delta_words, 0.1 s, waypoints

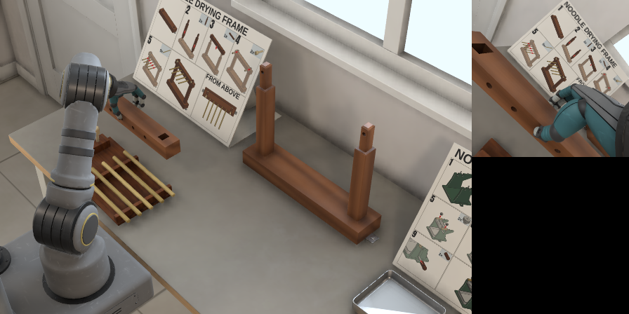R -296 1189 1513, 5 100 5, 75 -7 66, 39, tips 13 12 104, 18 63 105, 3 63 105. Base. Camera 1280, -1 67 75, 100 2 0

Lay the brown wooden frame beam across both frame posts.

R up 38 close 15t501523495i499485497m500491498 B500500500
